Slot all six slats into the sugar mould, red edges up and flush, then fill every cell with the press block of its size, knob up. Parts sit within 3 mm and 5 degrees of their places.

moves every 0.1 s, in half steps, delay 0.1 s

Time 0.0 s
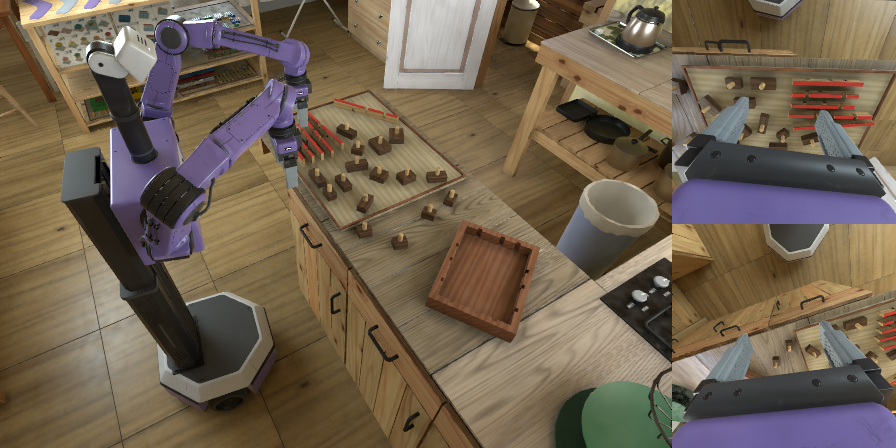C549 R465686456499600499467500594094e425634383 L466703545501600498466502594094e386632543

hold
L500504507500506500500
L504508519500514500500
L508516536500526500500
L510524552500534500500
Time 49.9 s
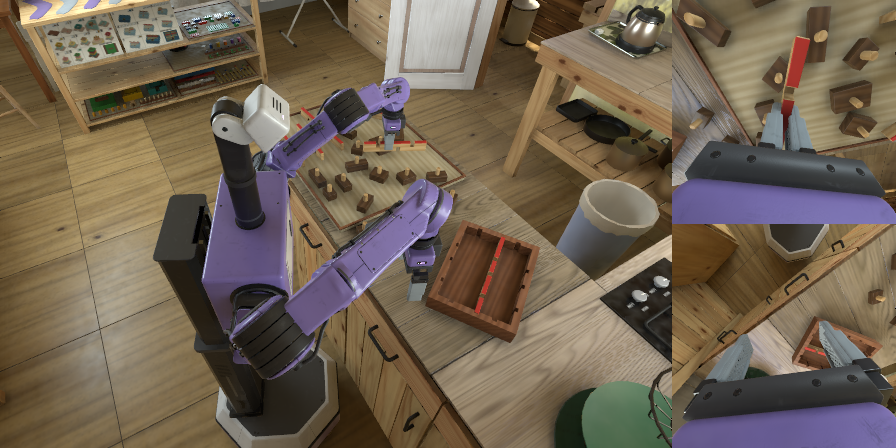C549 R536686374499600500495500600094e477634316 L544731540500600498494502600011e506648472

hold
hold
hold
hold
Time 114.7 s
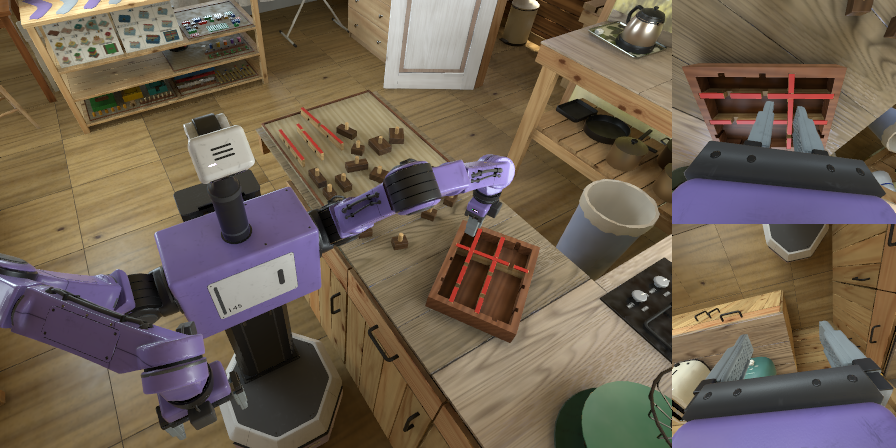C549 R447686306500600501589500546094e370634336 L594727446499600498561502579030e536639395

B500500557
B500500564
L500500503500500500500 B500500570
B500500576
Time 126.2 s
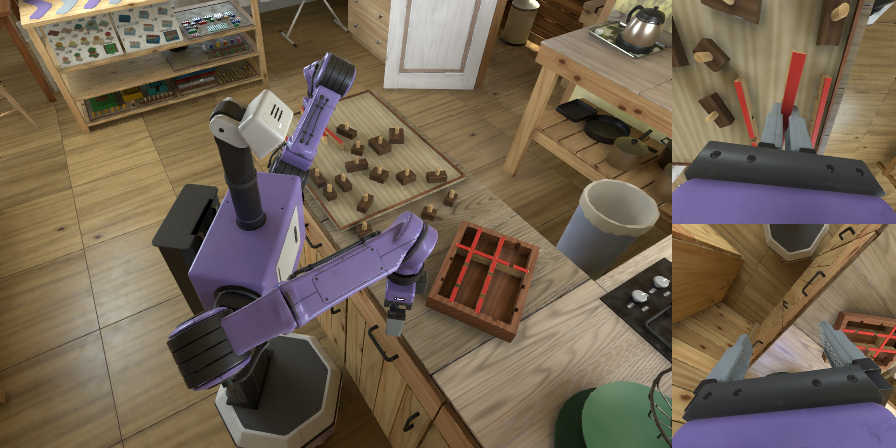C549 R526686355499600500518500598094e456634311 L486733566502600502406502467011e499638497

L566502396497544500500
L565502398500544500500
L567500398500544500500
L569500397499544498500
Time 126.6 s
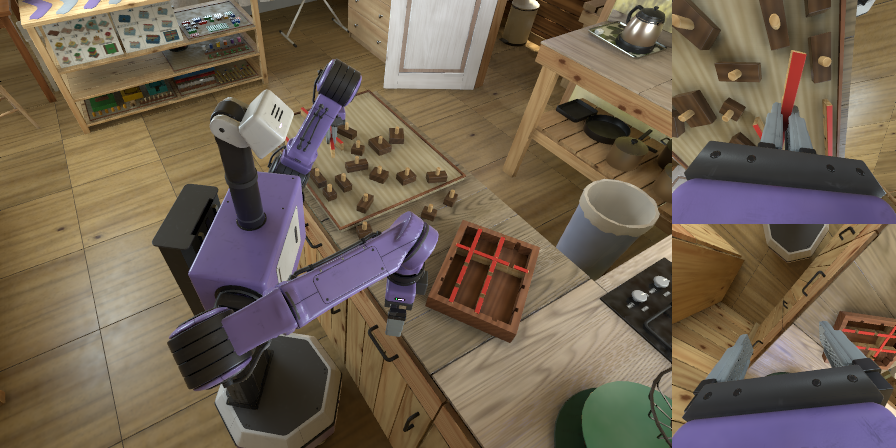C549 R527686355499600500518500598094e456634311 L495734550502600501401502489011e501634481

L568500395497544500500
L566502396497544500500
L565504398498544501500e486498414
L566504399497544500500e484502418
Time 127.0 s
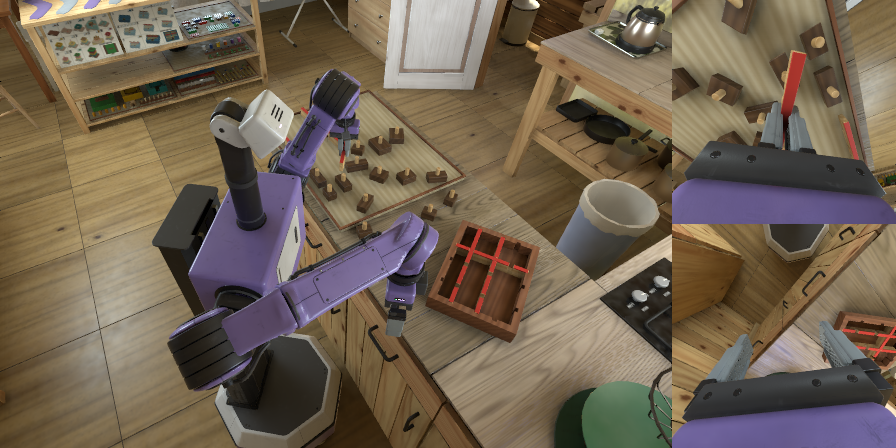C549 R527686355499600500518500598094e456634311 L507734530502600500402502518011e499632465

L568502400497544500500e479504422
L571500400499544498500e473504428
L570502401499544498500e465500441
L568502400499544498500e453490465
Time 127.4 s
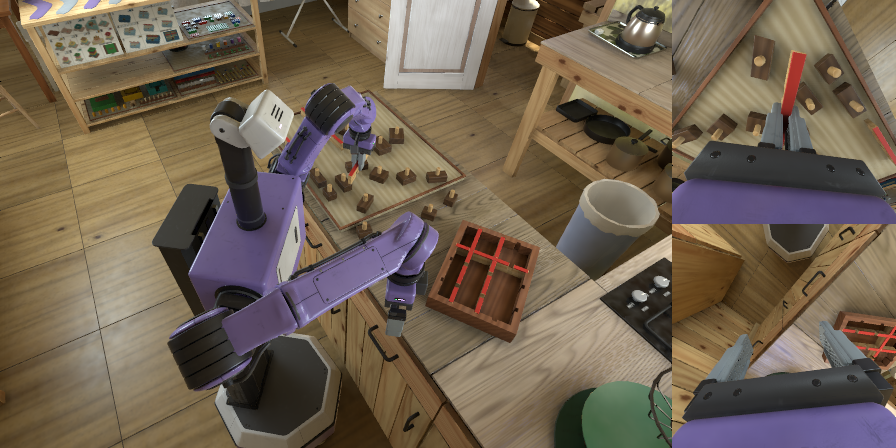C549 R527686355499600500518500598094e456634311 L518734514502600500410502543011e496632451

L570502398497544500500e445484485
L570502398497546500500e447480501
L569504397497546500500e462486502
L568504395499544498500e474490501
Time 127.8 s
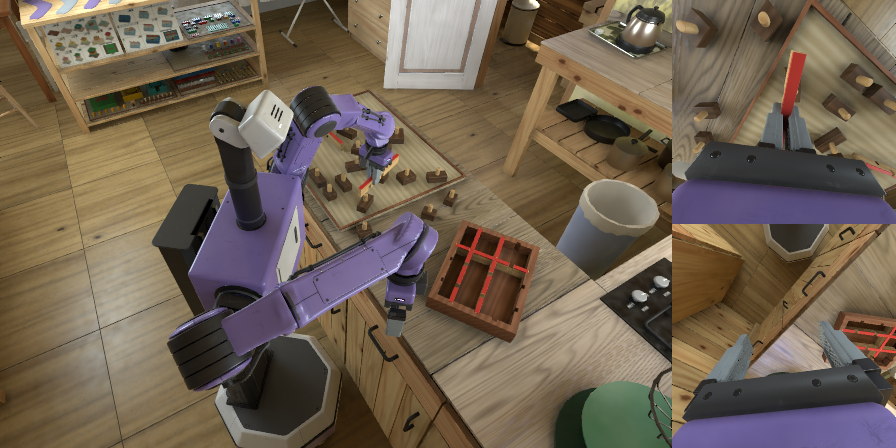C549 R526686355499600500518500598094e456634311 L529734497501600499424501565011e488631445

L568504395499544498500e483492507
L568502395497544500500e490490520
L568500395497544500500e501494522
L568500395497544500500e510494527
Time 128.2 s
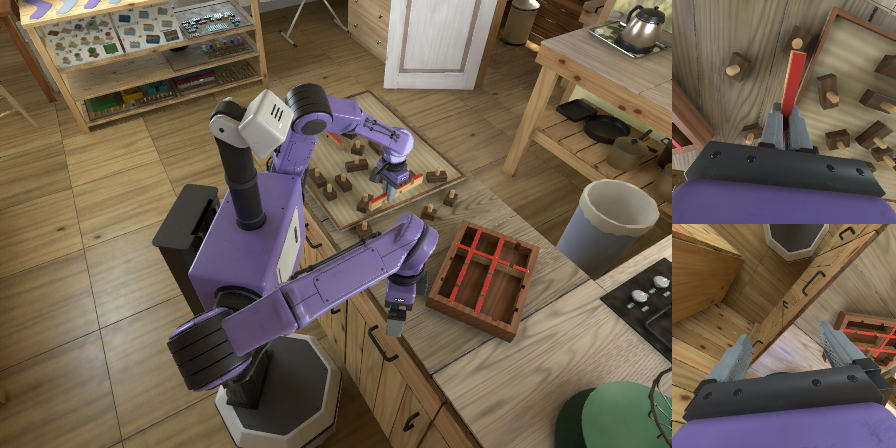C549 R527686354499600500518500598094e456634311 L540735480501600499443501582011e484629446

L569502394496544498500e520500518
L569502394496544498500e529504516
L569502394497544500500e536508516
L571500396499544498500
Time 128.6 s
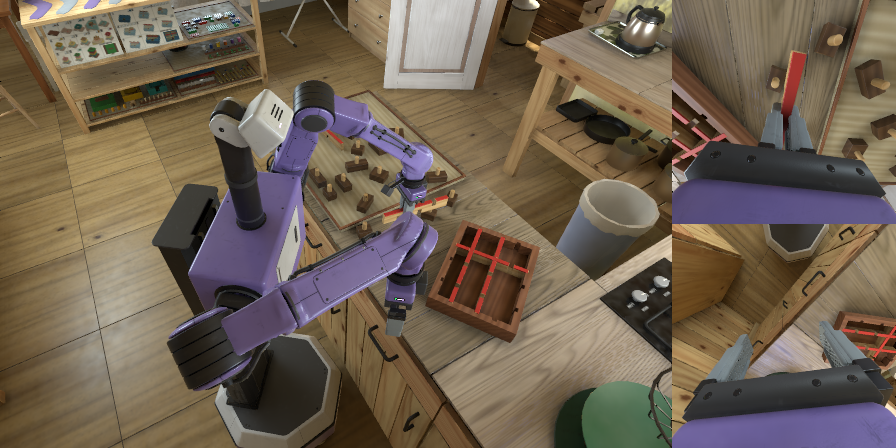C549 R527686355499600500518500598094e456634311 L551735463500600498466502594011e487629448

L571502396499544498500
L570502398499544498500e552522504
L567502398497544500500e555524505
L570500398497544500500e557530501
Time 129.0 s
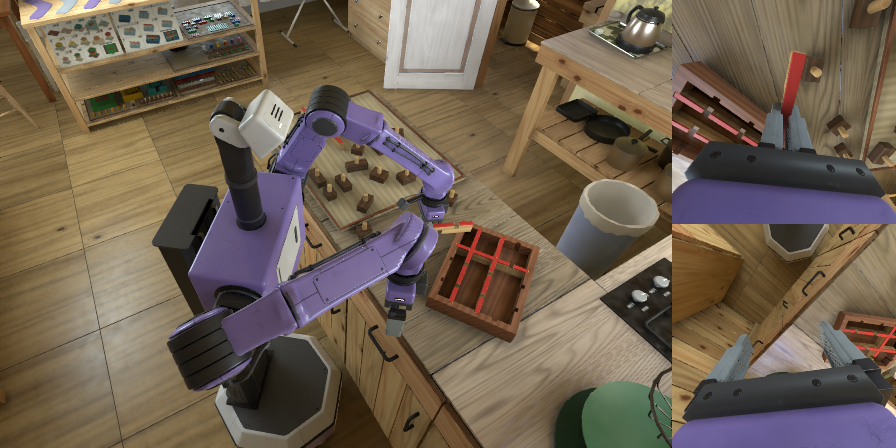C549 R527686354499600500518500598094e456634311 L563735446500600499492501600011e495632448

L573498399497544500500
L573498399499544498500
L573500399499544498500
L569500397499544498500
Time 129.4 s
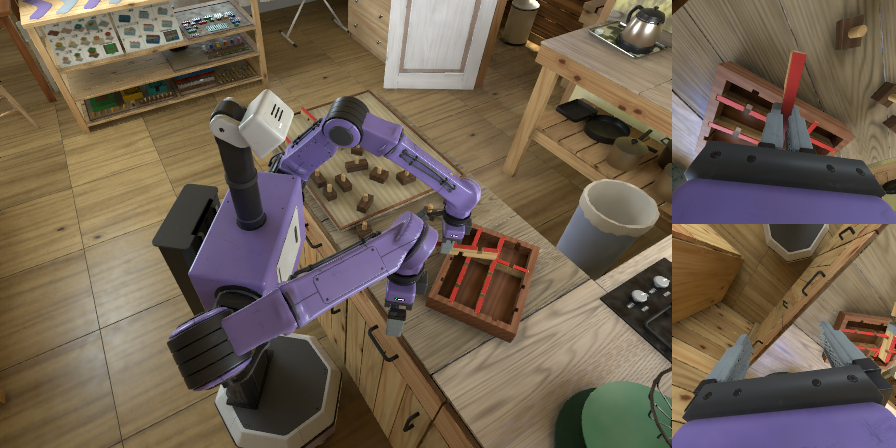C549 R527686355499600500518500598094e456634311 L575735429499600499518502598011e505639447

L566500396497544500500e564564486
L558500409497538500500e556560489
L546500430497530500500e545554490
L529500457498518497500e526534491
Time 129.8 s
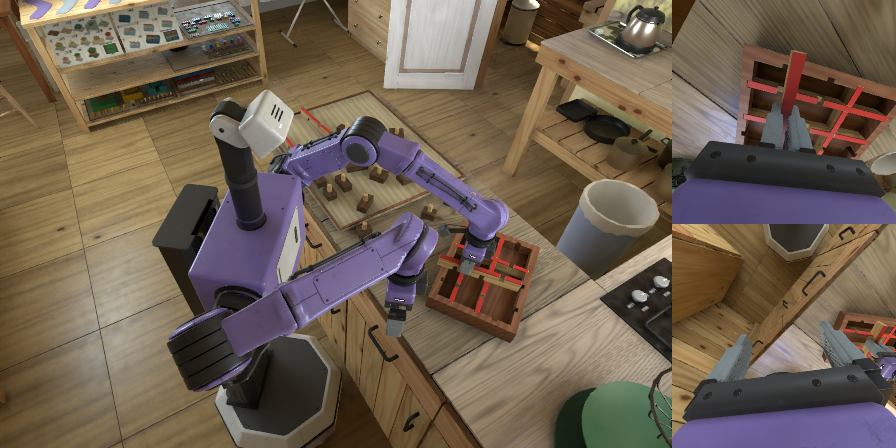C549 R527686354499600500518500598094e456634311 L585735414498600499540502592011e516649444

Le511516495
L504498492499502498500
hold
hold
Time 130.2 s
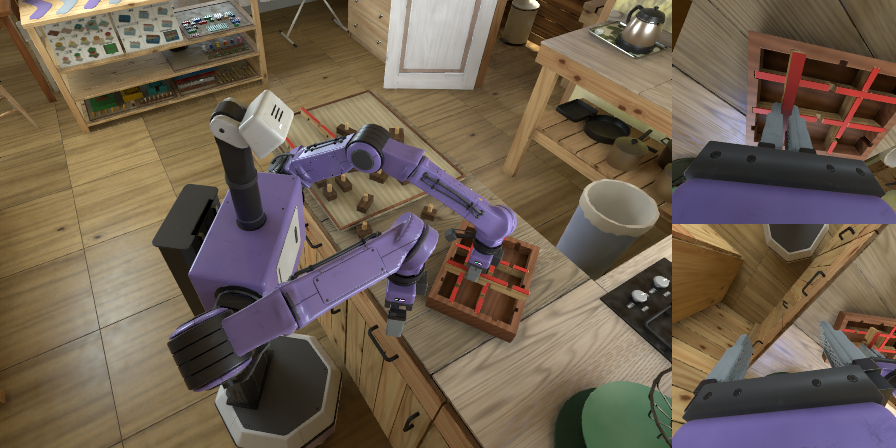C549 R526686354499600500518500598094e456634311 L589735409499600498547502588011e519653442

hold
L500500500
hold
hold
hold
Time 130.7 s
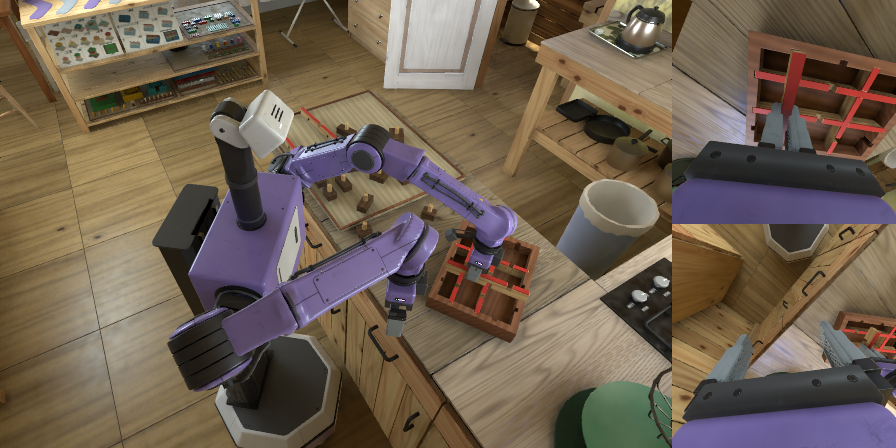C549 R527686354499600500518500598094e456634311 L589735409499600498547503588011e519654442

L500506503
L501516504
L502528506
L501536504
L501540502499500498500
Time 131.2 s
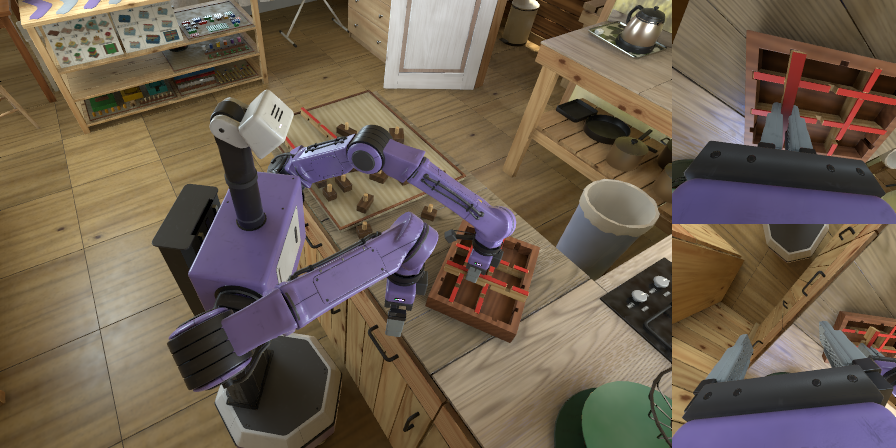C549 R527686354499600500518500598094e456634311 L589738410499600498547503588011e519654442

L500540500
L500532500
L500522500
L498512501
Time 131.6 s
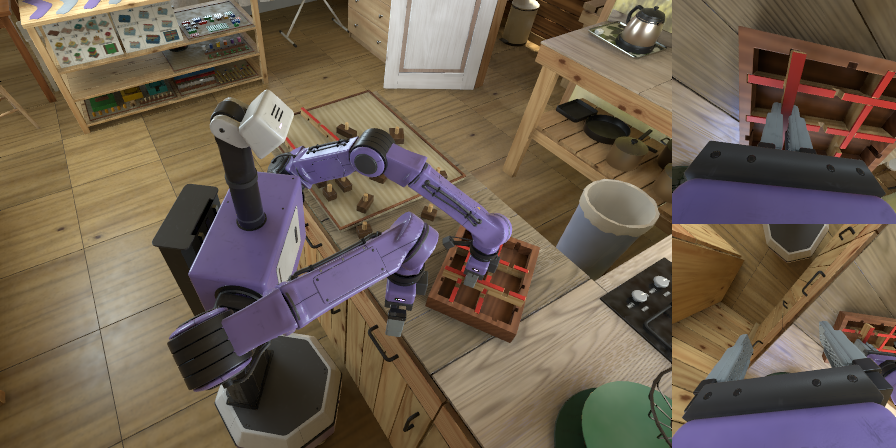C549 R527686354499600500518500598094e456634311 L589744410499600497547503588011e521656442

hold
hold
hold
hold
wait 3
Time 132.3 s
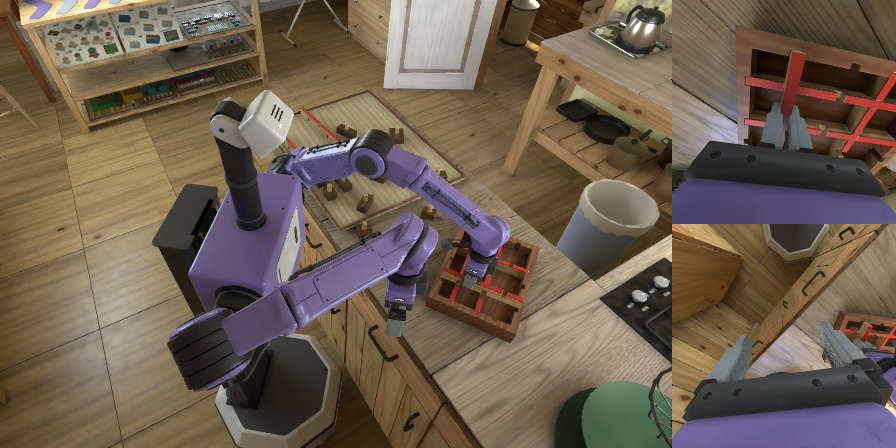C549 R527686354499600500518500598094e456634311 L589746410499600497547503588011e521657442

hold
L500502500
hold
L501506502500502500500
L501508502
L501510502
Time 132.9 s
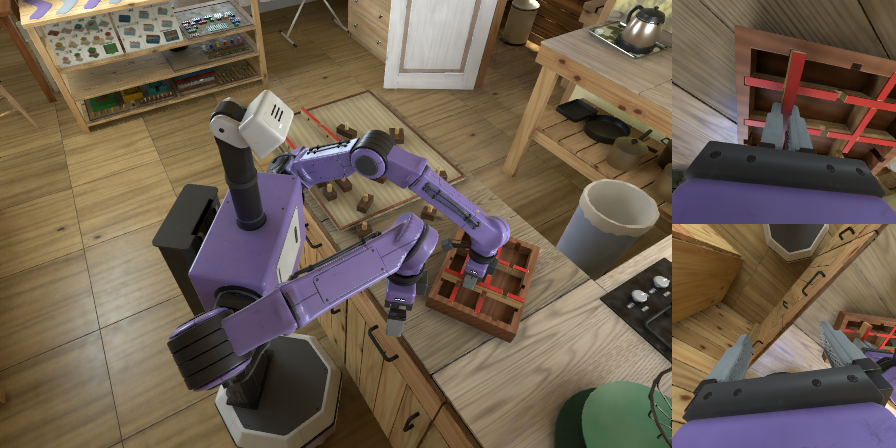C549 R527686354499600500518500598094e456634311 L589747410499600497547503588011e521657442

L500510500
L500508500
hold
L498504501
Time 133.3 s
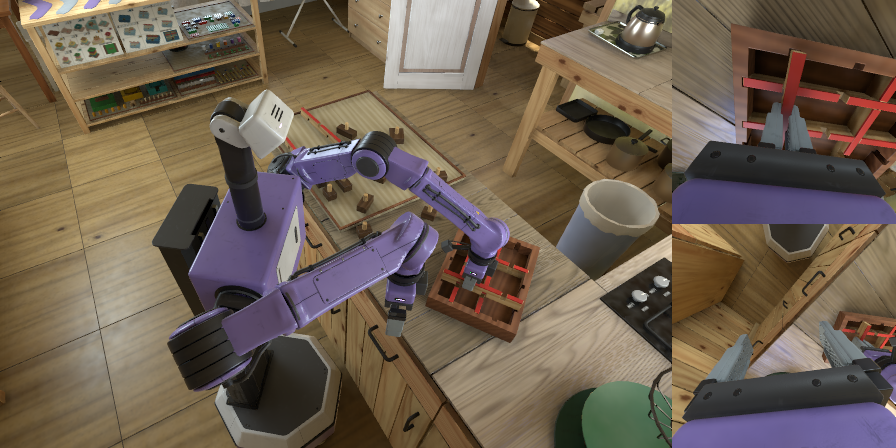C549 R527686354499600500518500598094e456634311 L589748410499600497547503588011e522658442

hold
hold
L500498500
hold
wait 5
